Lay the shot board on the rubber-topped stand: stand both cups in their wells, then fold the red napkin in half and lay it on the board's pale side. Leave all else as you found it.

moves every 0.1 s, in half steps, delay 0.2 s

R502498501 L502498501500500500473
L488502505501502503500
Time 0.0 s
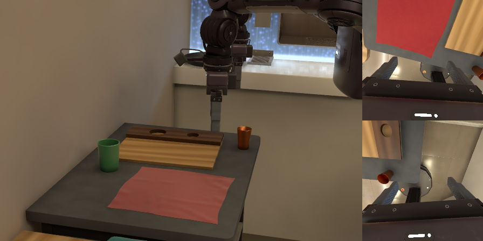C517 R546594648499600500505500600110e583516710 L523594544500600500505500600110e579515497

L470506512501504507500e486488520
L446510520502506514500e479486530
L422514528504508520500e470498534
L411518532503510521500e465508536
L406518532505510522500e463520535
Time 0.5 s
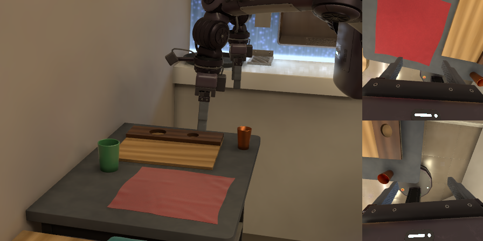C517 R546594648499600501505499600110e583515710 L513596547493600502509499600083e577513501

L405518531505510522500
L405518531504510524500
L406516534504510524500
L406516534504510524500
L406516534504510524500
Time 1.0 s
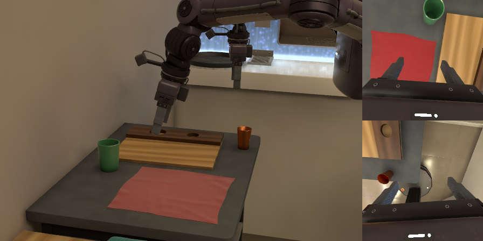C517 R545594648499600501505499600110e583516710 L486601556474596507518498598083e567518510

L406516534504510524500e468528551
L411514532505510522500e472526553
L422512528506508521500
R504500500 L441510520503506517500
L465504512501504512500
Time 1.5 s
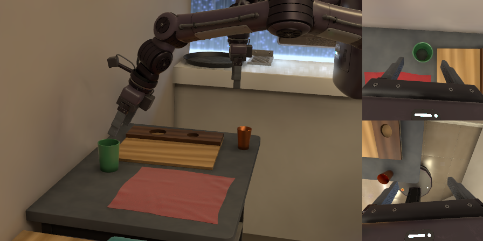C517 R545594648499600501505500600110e583516710 L458606566454588514529499596083e558527525

L486500506
hold
hold
L503498499
hold
hold
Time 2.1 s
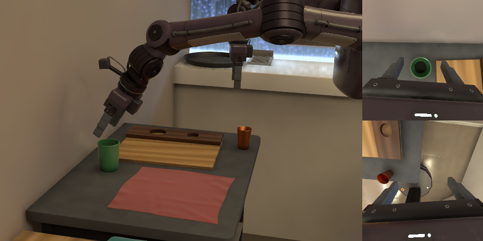C517 R546594648499600500505500600110e583516710 L453607568450585516530500595083e556529529

hold
hold
L505498498
hold
L505496498
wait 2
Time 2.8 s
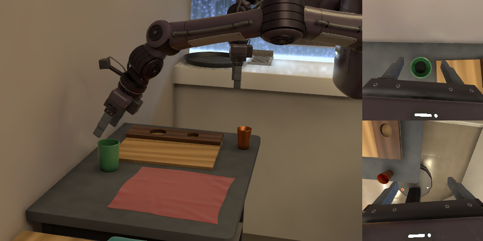C517 R546595648499600500505500600110e583516710 L453607568450585516530500595083e556529528

L500516500
L497534501
L495550502
L493554501502500501500
L497552501
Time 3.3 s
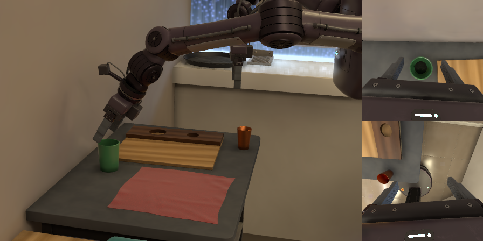C517 R546594648499600500505500600110e583516710 L452612568450585516530500595083e556531529

L502542501
L505530498
L505516498
L504506500
L503500499
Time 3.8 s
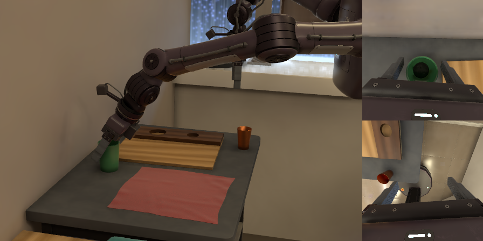C517 R546594648499600500505500600110e583516710 L451625568450585516530499595083e554540532

hold
L503498499500500500462
hold
L504498500
hold
hold
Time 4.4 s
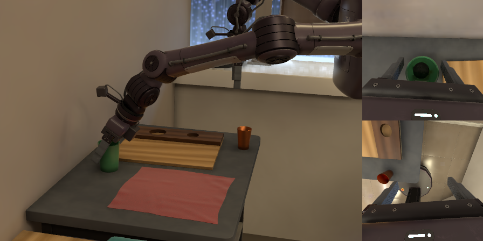C517 R546595648499600500505500600110e583516710 L451625568450585516530499595069e554541532

hold
hold
hold
L504472500
L506448505e501468503
L515438523
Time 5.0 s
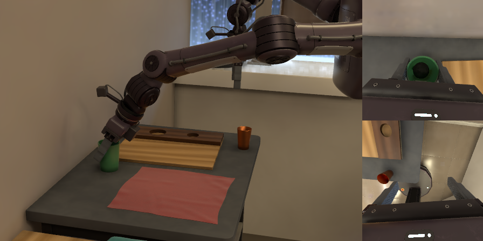C517 R546595648499600500505500600110e583516710 L451625568451585516530499595057e554541532

L528444547
L539466570
L545488591
L547500599500502500500
L548500597e492496543
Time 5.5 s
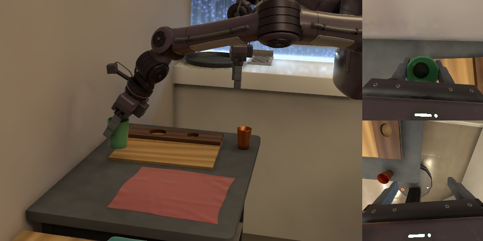C517 R546594648499600500505500600110e583516710 L459612583450585516530500595057e555531533

L551500596e492498549
L551498596e493500555
L551502596e494502562
L549500595
L546500592
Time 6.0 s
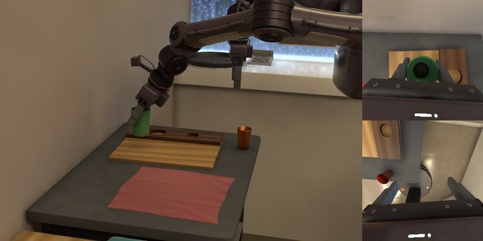C517 R546595648499600500505500600110e583516710 L472613610450585516531500595057e553530545

L541500580
L531498555
L519498529
L509498509
L504498500
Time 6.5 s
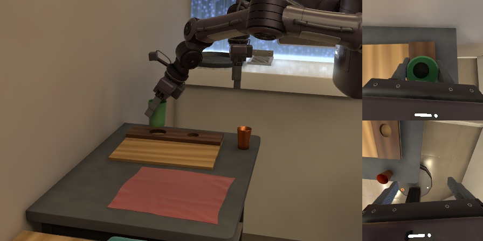C517 R546595648499600500505500600110e583516710 L481613629450585516531500595057e554532557

hold
hold
hold
hold
hold
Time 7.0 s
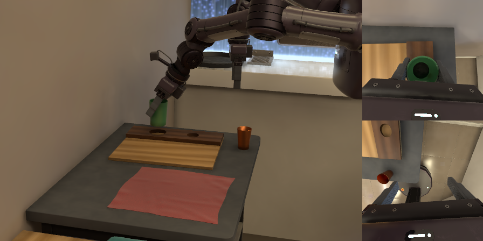C517 R546595648499600500505500600110e583516710 L481613630450585517531500595057e554532557

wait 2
L502514496
L501530498
L501532498
L502524496e500514509
L504518497e501510507
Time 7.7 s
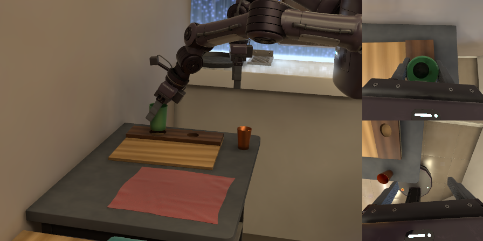C517 R546595648499600500505500600110e583516710 L481618630450585516531500595057e553534558

L505514498e501510507
L504508497
hold
hold
L503498499500500500518
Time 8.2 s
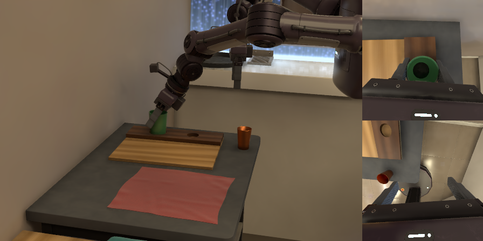C517 R546595648499600500505500600110e583516710 L481622630450585517531500595057e553536559

hold
hold
L504498497
hold
hold
R503500495499498502460 L504494497
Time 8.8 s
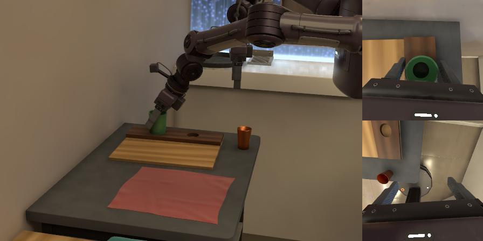C517 R546595648499600500505500600110e583516710 L481622630450585517531500595075e553536559

R502506477499490506460e494494490 L507478495
R506514456497482510460e485492480 L512456493499500497500
R507518439497476514500 L519430489500498496500
R508522433496472518461 L527418482500496496500
R509524431494470517500 L534434463498496495500
R509522431494470517500 L540456441498496495500e507462445
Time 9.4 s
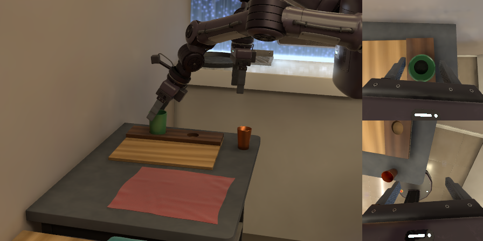C517 R546598638491600498490501599086e579515705 L484611628452586516530499595075e554528554

R507522430496470518500 L546474424498498495500
R507522430496470518500e474504463 L549486413498498495500
R507522430494470517500e476506464 L549492408499496493500
R509520436494472517500e476510462 L551492409499496493500
R508516453496480513500 L553490410498496495500
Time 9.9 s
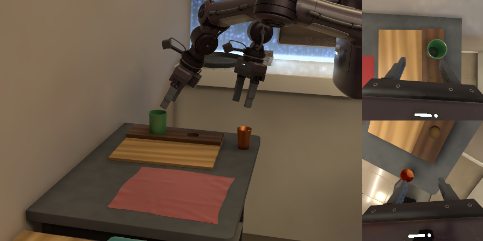C517 R548605619477597488461502592069e571517696 L495602610456589513527499596075e557521533

R505510471498488508500 L553492410498496495500
R503502488498494504500 L550492411496498494500
L550492411496498494500e543496425
R502498501 L552492412499496493500e549498426
L552492412499496493500e553504428
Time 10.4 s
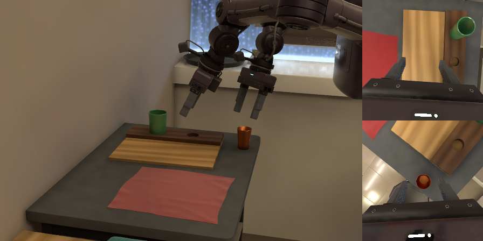C517 R549608610471594482449500586069e568518691 L508600588459591511525499597075e564520514

L551492409496496494500
L550492411498496495500
L548492421498498495500
L541492431498498495500
L529494454
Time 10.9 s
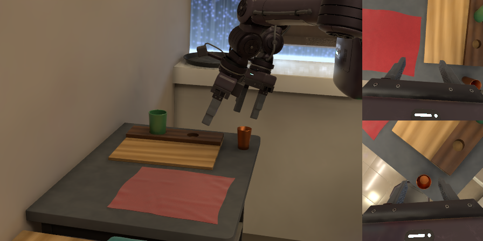C517 R549608610471594482449500586069e569518691 L521598563464593509521499598075e581521493

L517496475
L507498490498498499500
hold
L502498501498500499500
L504498502
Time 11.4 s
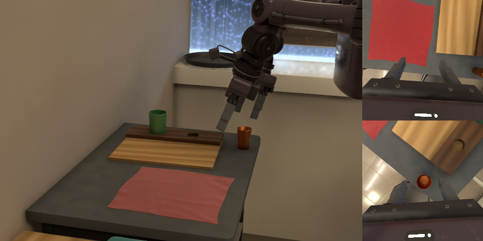C517 R549608609471594482449500586069e569518691 L528596551466594508520499598075e591525485

hold
hold
R504498502 L503498504
R505498503 L502498505
hold
hold
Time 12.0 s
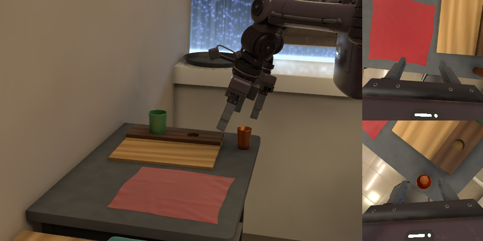C517 R549608609471594482449500586069e569518691 L528596551466594507520500598075e591525485

hold
R497518501
R494540499
R492560498
R492568498e483538485
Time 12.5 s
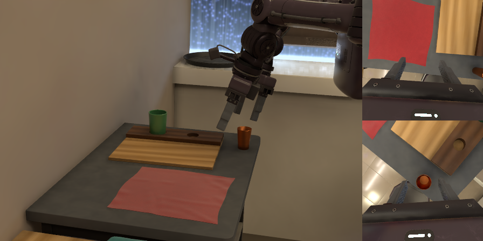C517 R549612609471594482449500586069e567521690 L528596551466594507520500598075e590525485

R496562498e486534484
R500550500e490530488
R502536501
R504522502
R502508501
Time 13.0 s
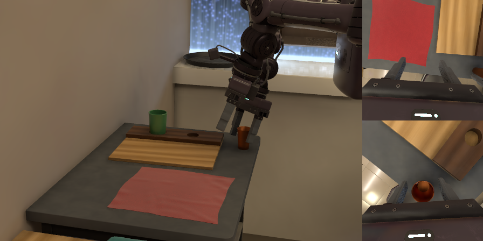C517 R547627609471594483449500586069e564528687 L528597551466594507520500598075e590525485

hold
hold
R504500502500500500462
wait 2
R501498503
hold
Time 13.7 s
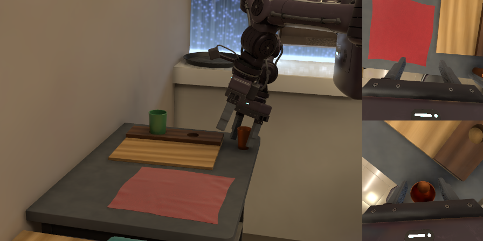C517 R547629609471594482449500586056e564530687 L528596551466594507520500598075e591525485

hold
hold
hold
R502476501
R498452504
R483442507500502500500
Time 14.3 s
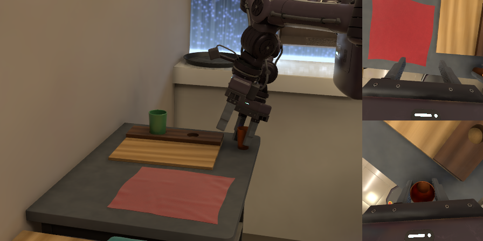C517 R547627609471594482449500586042e564529688 L528596551466594507520500598075e590525485

R463446516
R438466523500502500500e513482520
R416488530500502500500e508494515
R408498533e504504511
R408502533499502502500e501508507
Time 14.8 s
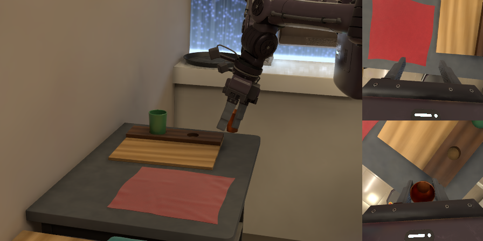C517 R533617613471594483450500587042e567524692 L528596551466594507520500598075e590525485

R415502532e498508499
R429500527500502500500 L504498502
R450498520
R472498511499502502500
R490500506
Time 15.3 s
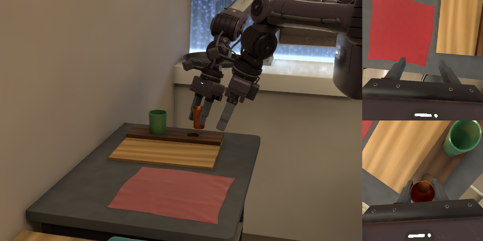C517 R512618621471594483451500587042e567525693 L528596551466594507520500598075e591525485

hold
R502498501
hold
R502502501
R502516501
R502530501
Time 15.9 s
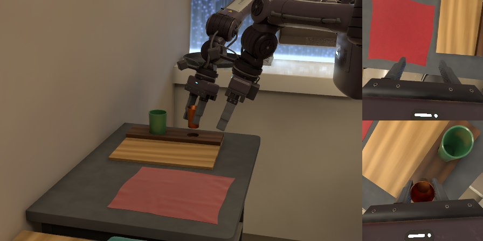C517 R510618621470594483452500588042e567526693 L528596551466594507520500598075e591525485

R502530501
R500522500
R502520501
R504518502
R504510502
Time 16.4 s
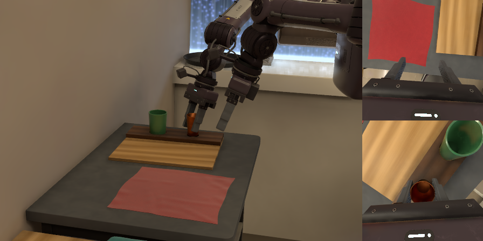C517 R510625621470594483452500588042e565530692 L528596551466594507520500598075e591525485

hold
hold
R502498501500500500518
hold
hold
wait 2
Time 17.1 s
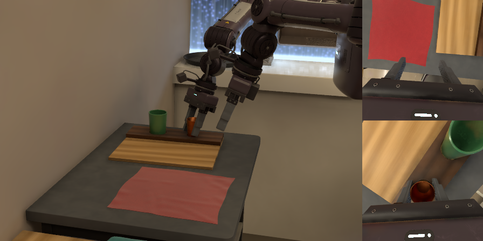C517 R510627621470594483452500588042e565531691 L528596551466594507520500598075e591525485

hold
R505486503e501488498
R510462507e506476505
R513438509e514466513
R518420509
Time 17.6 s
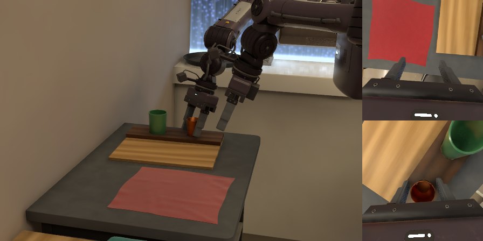C517 R510626621470594484452500588060e565530691 L528596551466594507520500598075e591525485

R518426509
R512450508
R506474505
hold
hold
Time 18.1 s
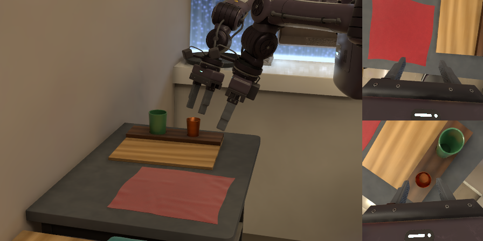C517 R514608623470594483452500588060e570521696 L528596551466594507520500598075e591525485

hold
hold
B501503501
B502512505
B504525510
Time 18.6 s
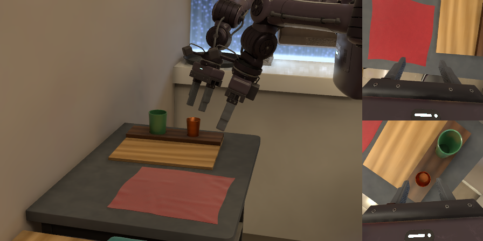C517 R513608623470594483452500588060e570521696 L528596551466594507520500598075e590525485

B507537514
B508546517
B509551519
B509552520
B508549519
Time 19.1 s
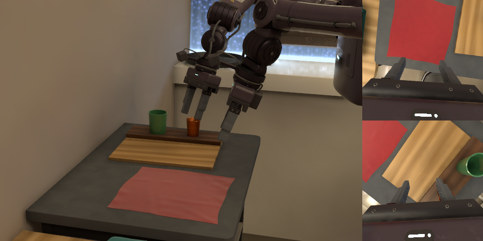C517 R508608594471594482447500585060e560521670 L526597523466594505514500599075e593525461

B507543516
B506533512
B504521508
hold
hold
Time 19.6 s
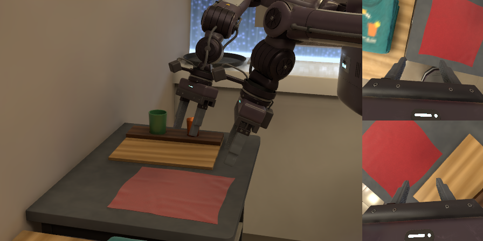C517 R504608565472594481443500582060e553521645 L527597495466594503509500600075e596525438

hold
R504498502
hold
hold
hold
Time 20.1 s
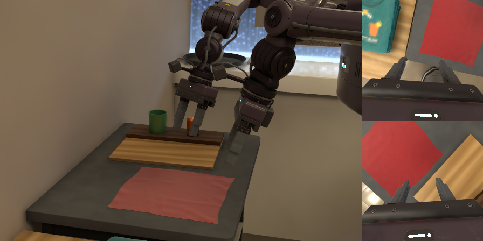C517 R505608567472594480443500582060e553521645 L527596497466594503509500600075e596525438

hold
hold
R483504489499508502473 L500510522498506499460
R461510470498516504500 L496524540499514497460
R439518452497522505500 L491540556498520495460
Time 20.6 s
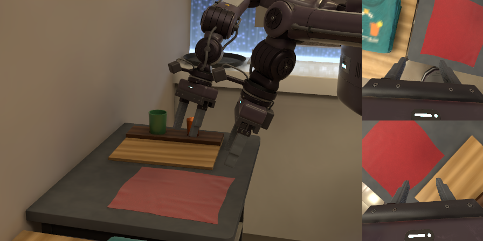C517 R503608565471594481445500583060e552521643 L527597498466594503511500599075e595525438

R423522443497526505500 L488548570499526493463
R420522441496530507500e475528401 L488552579499530493500
R420520441496532507500e483528394 L491550582498530495500e431500555
R425518443498528508500 L494546577498526495500
R435516451498526508500 L495540564498522495500
